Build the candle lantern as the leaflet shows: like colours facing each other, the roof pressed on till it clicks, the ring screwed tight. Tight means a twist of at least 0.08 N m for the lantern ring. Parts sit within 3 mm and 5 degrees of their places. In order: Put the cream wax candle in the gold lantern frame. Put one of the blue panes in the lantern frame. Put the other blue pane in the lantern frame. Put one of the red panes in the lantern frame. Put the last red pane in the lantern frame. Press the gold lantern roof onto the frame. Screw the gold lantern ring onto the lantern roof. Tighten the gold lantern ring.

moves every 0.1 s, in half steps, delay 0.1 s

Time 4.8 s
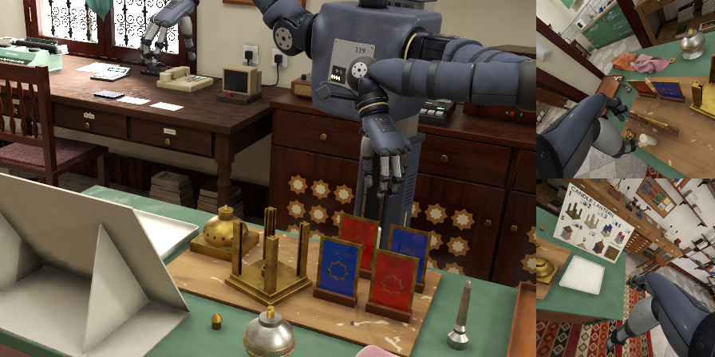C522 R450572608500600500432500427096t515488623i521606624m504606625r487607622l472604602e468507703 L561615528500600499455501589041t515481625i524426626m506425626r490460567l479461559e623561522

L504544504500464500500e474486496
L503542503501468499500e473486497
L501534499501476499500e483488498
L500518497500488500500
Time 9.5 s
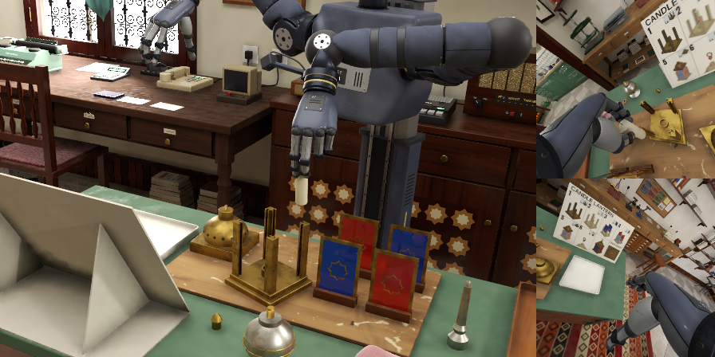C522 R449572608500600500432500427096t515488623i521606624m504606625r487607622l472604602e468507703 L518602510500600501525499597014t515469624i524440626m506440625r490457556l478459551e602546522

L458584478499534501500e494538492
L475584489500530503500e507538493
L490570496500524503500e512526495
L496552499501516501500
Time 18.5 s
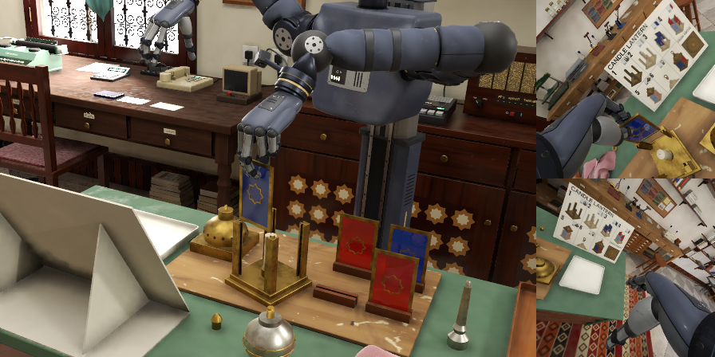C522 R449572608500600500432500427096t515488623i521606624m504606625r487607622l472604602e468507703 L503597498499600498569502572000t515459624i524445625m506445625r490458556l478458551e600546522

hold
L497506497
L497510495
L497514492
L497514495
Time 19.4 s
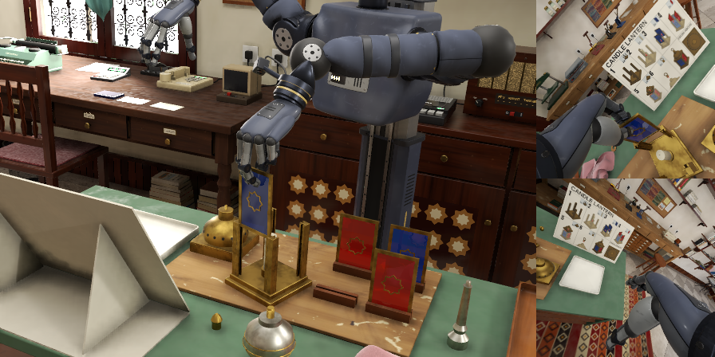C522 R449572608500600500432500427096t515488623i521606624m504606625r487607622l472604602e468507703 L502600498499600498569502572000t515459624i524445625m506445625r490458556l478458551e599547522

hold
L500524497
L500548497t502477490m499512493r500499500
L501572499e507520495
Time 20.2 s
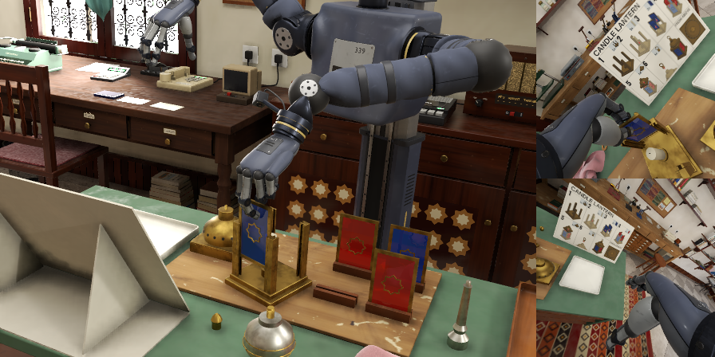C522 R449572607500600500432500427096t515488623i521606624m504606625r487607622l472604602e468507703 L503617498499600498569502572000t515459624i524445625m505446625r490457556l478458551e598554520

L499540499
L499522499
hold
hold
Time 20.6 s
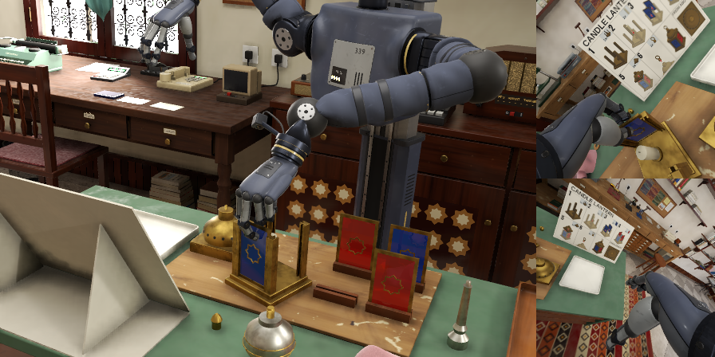C522 R449572608500600500432500427096t515488623i521606624m504606625r487607622l472604602e468507703 L503626498499600498569502572000t515459624i523446625m505446625r490457556l478458551e597558520

L500504497t502482493i498509497m500509496
Lt500494498i499503499m500503499
L500502497t500501500i500499500m500499500
L499500499t500502500i500498500m500498500
L497482497t500503500i500497500m500497500
L497462497t500504500i500496500m500496500
L500448497t500510500i500491500m500491500r500502503l501502502
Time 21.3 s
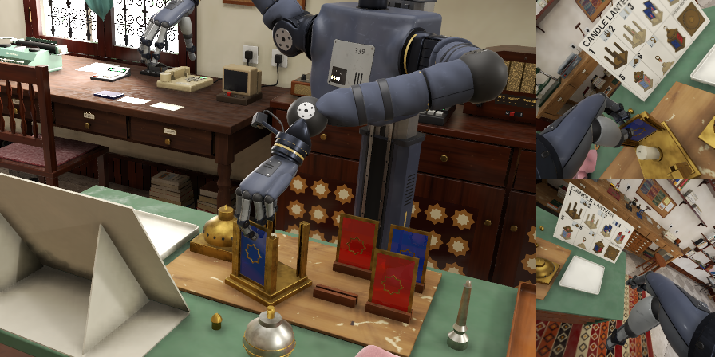C522 R449572607500600500432500427096t515488623i521606624m504606625r487607622l472604602e468508703 L503624498499600498569502572004t515462625i523443626m505443626r490457556l478458551e597557520

L510450501500498500500t500504500i500498500m500498500r500503504l500501503
L544468504500494500500t500509500i500493500m501493500r500502507l501502506e555476501
L580492509501490499500e584482502
L601506510503486500500r500501503l500500502e599496505
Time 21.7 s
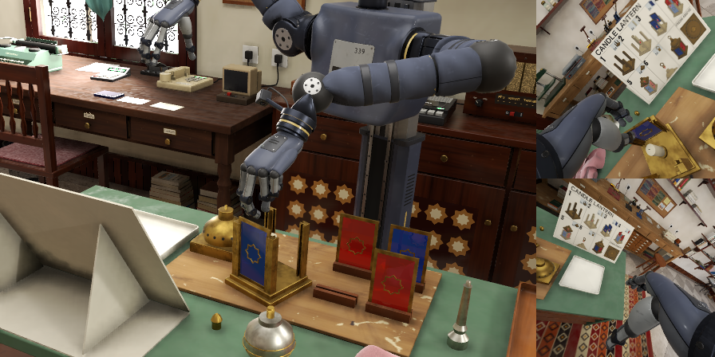C522 R449572608500600500432500427096t515488623i521606624m504606625r487607622l472604602e468507703 L506614499499600497567503574016t515469625i523437626m506437626r490460560l478460554e602553520

L607512509503484500500r500500502l500500502e605508511
L610516509501484499500r500500502e607512518
L608516511501486499500l501501503e611514526
L608514513503486500500r500500502l500500501
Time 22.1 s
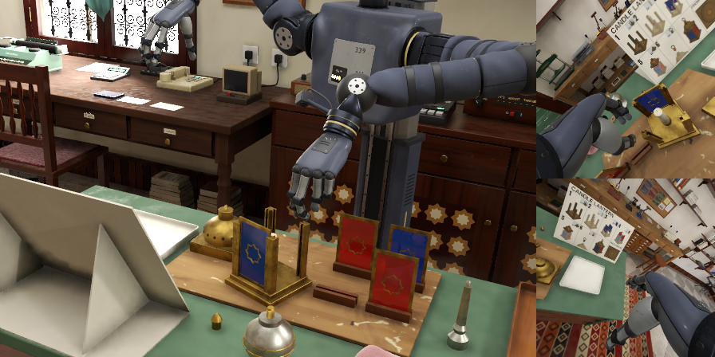C522 R450572607500600500432500427096t515488623i521606624m504606625r487607622l472604602e468507703 L529615502499600498559502581026t514474625i523433626m506433626r490460564l478460558e623554522

L610514515503486500500l500500501
L611514516501486499500
L611516516503486497500
L603516514501486499500
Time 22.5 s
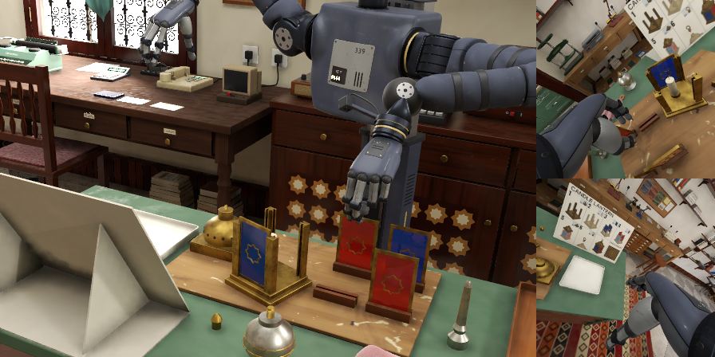C522 R450572608500600500432500427096t515488623i521606624m504606625r487607622l472604602e468507703 L553618506499600499550502587027t514474625i523433626m506433626r490460566l478461559e645560531

L590514513501488499500
L566512510501490499500
L543510506
L520508502501498499500
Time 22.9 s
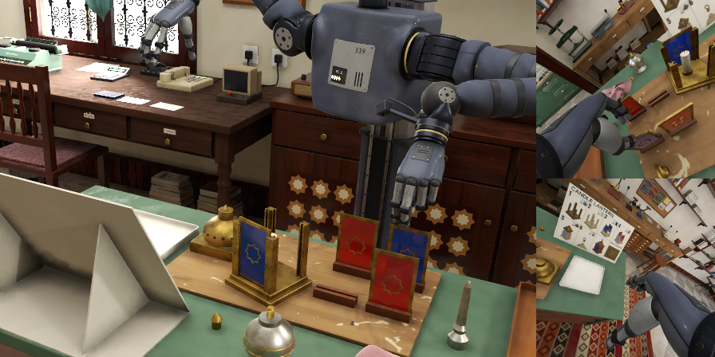C522 R450571608500600500432500427096t515488623i521606624m504606625r487607622l472604602e468507703 L572620509499600499542501591027t514474625i523433626m506433626r490460566l478461560e662566543

L504506498
hold
hold
L499516499501500499500
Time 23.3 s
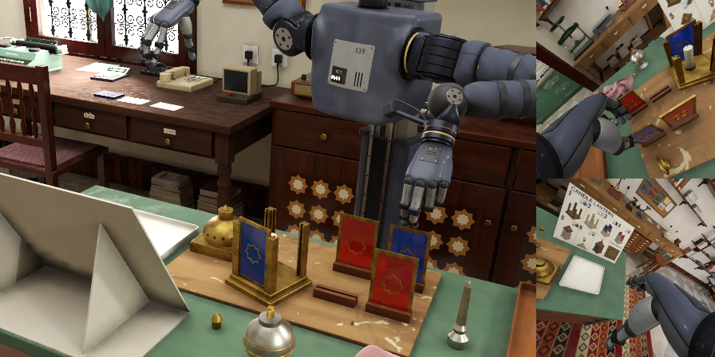C522 R449572608500600500432500427096t515488623i521606624m504606625r487607622l472604602e468507703 L575620510499600500541501591027t514474625i523433626m506433626r490460566l478461560e664567546

L499528499t501494500i500505500m500505500
L499544499501498499500
L499552499t500494500i500506500m500506500
L499542499t500495500i500506500m500506500
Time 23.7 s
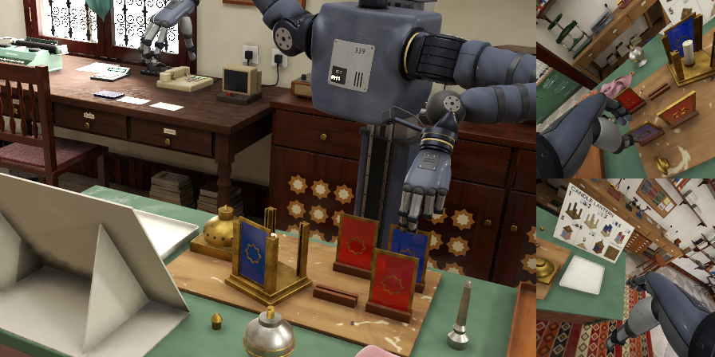C522 R450572608500600500432500427096t515488623i521606624m504606625r487607622l472604602e468507703 L575625510500600500541500591019t515470625i523436626m506436626r490460566l478461560e663567545

L498526496t500495500i500506500m500506500
L500516497t500495500i500506500m500506500
Lt500494500i500506500m500506500
Lt500495500i500506500m500506500
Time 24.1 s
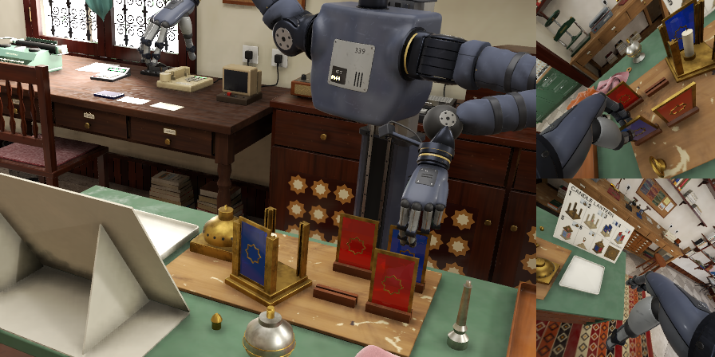C522 R449572608500600500432500427096t515488623i521606624m504606625r487607622l472604602e468507703 L575631510501600501540499591006t515464625i524443626m506443626r490460566l478461560e662567544

L498502496t500494499i500505499m500505499
Lt501491496i499505498m499504497r500500499l501500499
Lt502481492i498508496m499507495r500500497l501500497
L499502499t503474488i497511495m499511493
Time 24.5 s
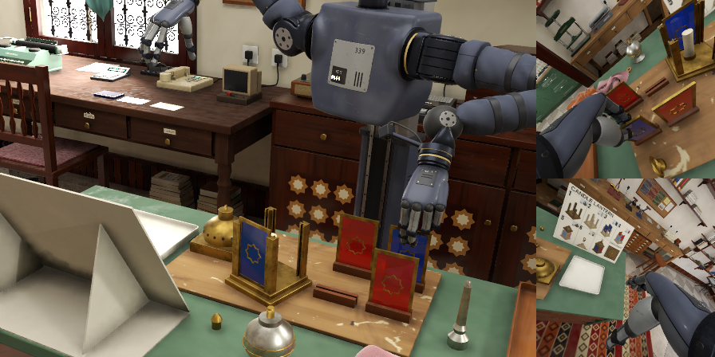C522 R449572608500600500432500427096t515488623i521606624m504606625r487607622l472604602e468507703 L575631510500600500540499591000t515462625i524447626m506447626r490460566l478461559e662567544

Lt503476489r500500497
Lr500500497l501500498
Lt503477490l501499498
L499490499i497512495r500500497l501499498
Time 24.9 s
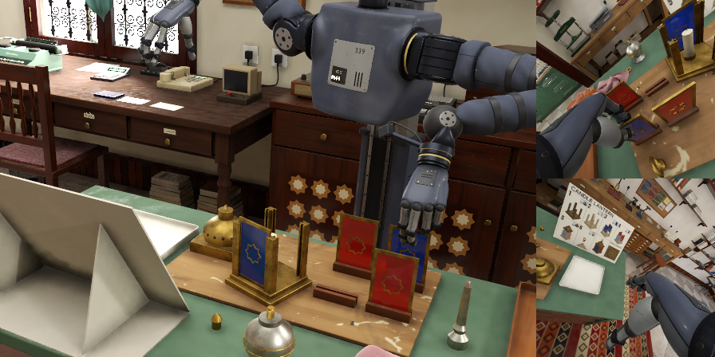C522 R449572608500600500432500427096t515488623i521606624m504606625r487607622l472604602e468507703 L575631510500600500540499591000t515460624i524447625m507447625r490460562l479461556e662567544

L499470499500502500500r500500497l500500498
L499442499500504500500
L499412499500508500500r500499497l500500498
L497394500499512501500
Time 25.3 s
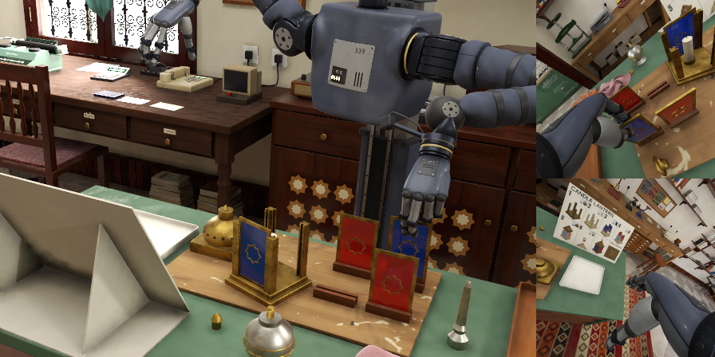C522 R449572607500600500432500427096t515488623i521606624m504606625r487607622l472604602e468507703 L575624510500600500542500591000t515460624i523447625m507447625r490460559l479460554e664567545

L493388499499512501500
L474394499500512500500r500499499l500499499
L448406499500512500500
L421428502500512500500e445458454
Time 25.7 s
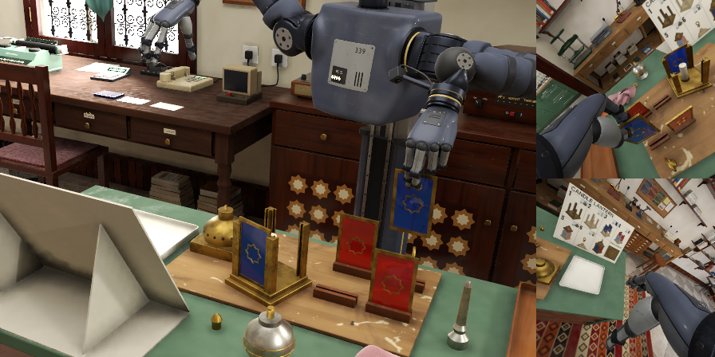C522 R450571608500600500432500427096t515488623i521606624m504606625r487607622l472604602e468507703 L573601510499600499549501587000t515460624i523447625m507447625r490459557l479460552e663566544

L400454505500512503500r500499499l500499499e432446450
L388480505499512501500
L386500508499512501500
L384510507500512503500
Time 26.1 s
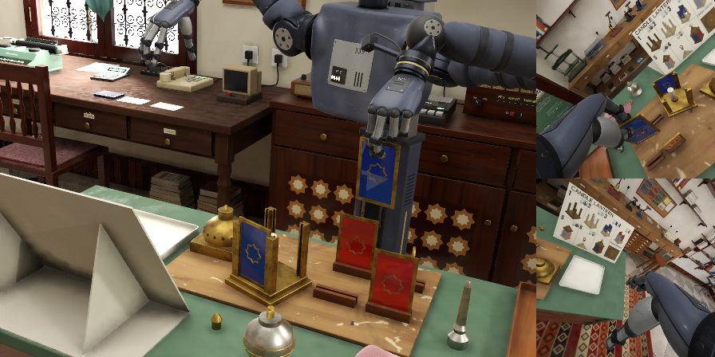C522 R449572608500600500432500427096t515488623i521606624m504606625r487607622l472604602e468507703 L553589511498600499557502582000t515460624i523447625m507447625r490458556l478458551e647555533

L386514505500512503500
L393514504499512501500
L401514503497510503500e424476483
L421516502499508504500
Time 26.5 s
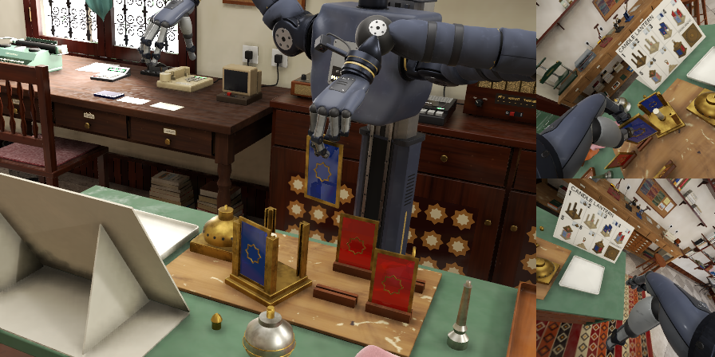C522 R449572607500600500432500427096t515488623i521606624m504606625r487607622l472604602e468507703 L530591513498600499564502577000t515460624i523447625m507447625r490458556l478458551e626548524

L448518502500506503500
L473518500
L491510498499502501500
hold
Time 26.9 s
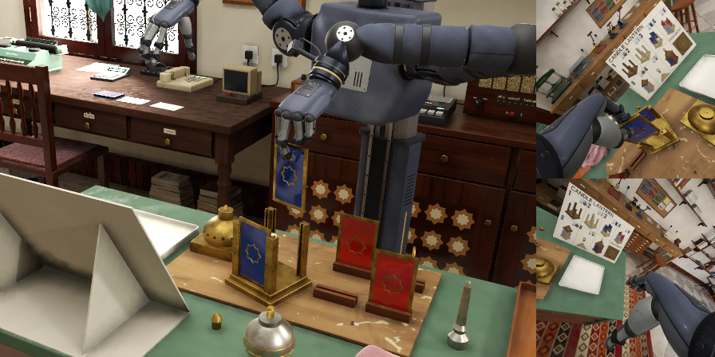C522 R449572608500600500432500427096t515488623i521606624m504606625r487607622l472604602e468507703 L517594514496600499567503574000t515460624i523447625m507447625r490458556l478458551e615546522

L500502497
hold
L497506497
L499510499
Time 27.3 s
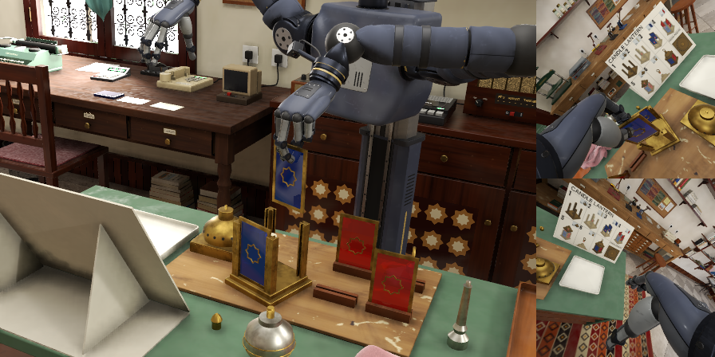C522 R449572608500600500432500427096t515488623i521606624m504606625r487607622l472604602e468507703 L517594513496600498568504573000t515460624i523447625m507447625r490458556l478458551e615547522

L500514500
L500514500
L500514500
L499514499
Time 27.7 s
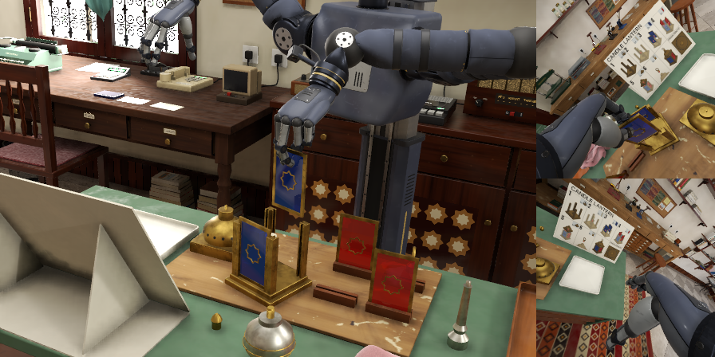C522 R449572608500600500432500427096t515488623i521606624m504606625r487607622l472604602e468507703 L517597514496600498568504573000t515460624i523447625m507447625r490458556l478458551e615547522

L499514499
L499514499
L500514497
L500514497
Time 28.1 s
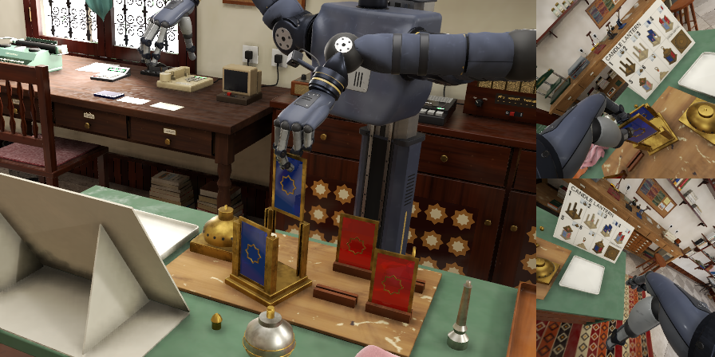C522 R449572608500600500432500427096t515488623i521606624m504606625r487607622l472604602e468507703 L517599514496600498568504573000t515460624i523447625m507447625r490458556l478458551e615548522

L500502497
hold
L497502497
hold
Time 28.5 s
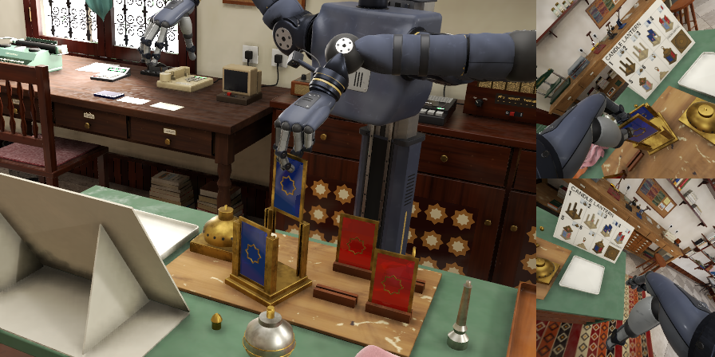C522 R449572608500600500432500427096t515488623i521606624m504606625r487607622l472604602e468507703 L517599514496600498568504573000t515460624i523447625m507447625r490458556l478458551e616549522

hold
hold
hold
L498500496
L500496497
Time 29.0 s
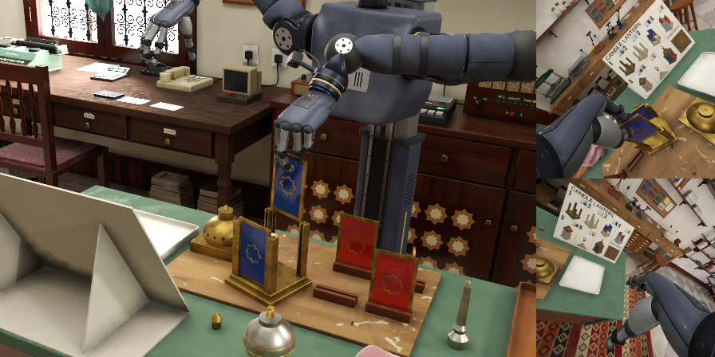C522 R449572608500600500432500427096t515488623i521606624m504606625r487607622l472604602e468507703 L517599514496600498568504573000t515460624i523447625m507447625r490458556l478458551e615549522

L500494497496498499500
L501496499493498499500
hold
L499502499499500499500
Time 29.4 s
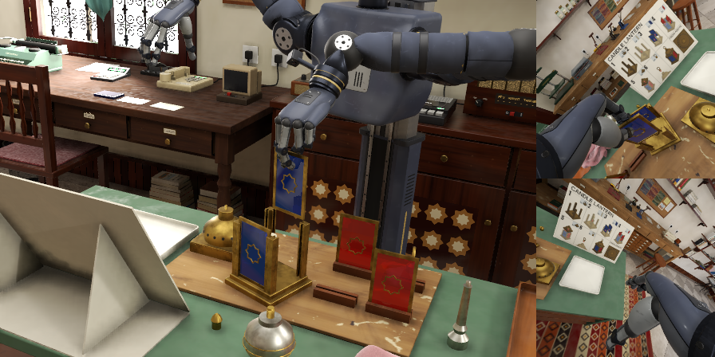C522 R449572608500600500432500427096t515488623i521606624m504606625r487607622l472604602e468507703 L518598514496600495567506574000t515460624i523447625m507447625r490458556l478458551e615548522

hold
hold
L499502499
L497502503
L496506504
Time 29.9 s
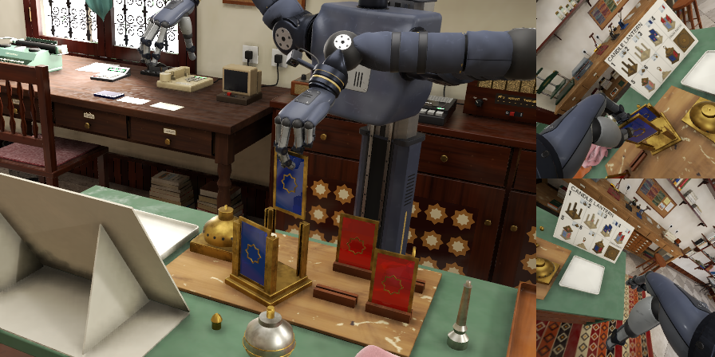C522 R449572608500600500432500427096t515488623i521606624m504606625r487607622l472604602e468507703 L518598514497600494567506574000t515460624i523447625m507447625r490458556l478458551e615548522

L497510500
L498514496
L498516496
L500514497
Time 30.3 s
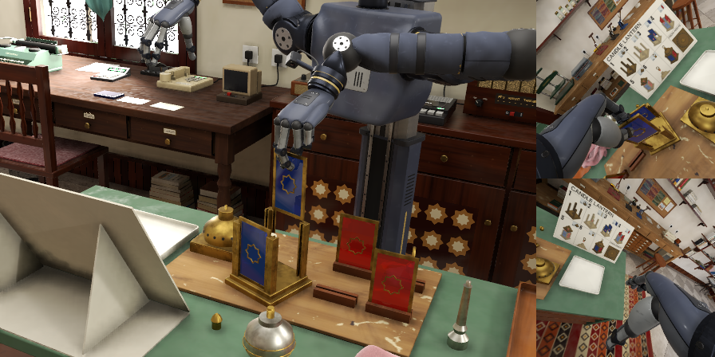C522 R449572608500600500432500427096t515488623i521606624m504606625r487607622l472604602e468507703 L517599515497600494567506574000t515460624i523447625m507447625r490458556l478458551e615548522

L499502499
hold
hold
hold
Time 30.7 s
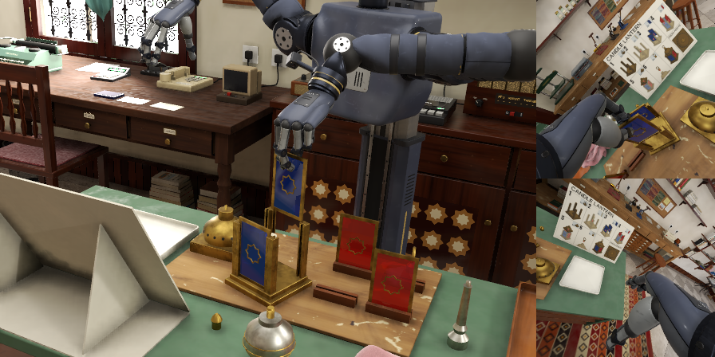C522 R450572608500600500432500427096t515488623i521606624m504606625r487607622l472604602e468507703 L517599515497600494567506574000t515460624i523447625m507447625r490458556l478458551e614549522

hold
L500504497
L500502497
L500498497
L498494496
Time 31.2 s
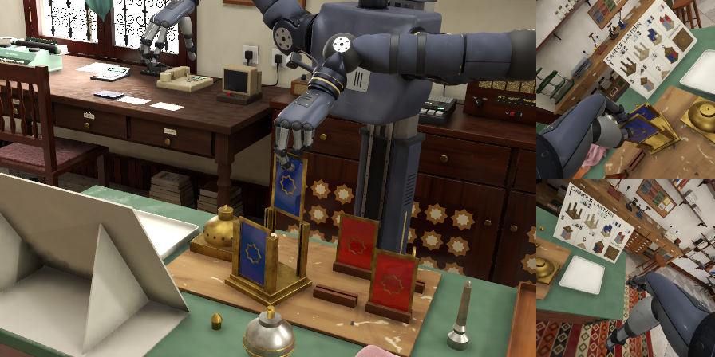C522 R449572608500600500432500427096t515488623i521606624m504606625r487607622l472604602e468507703 L517599515497600495567506574000t515460624i523447625m507447625r490458556l478458551e615549522

hold
L500498494497500500500
hold
L498502496
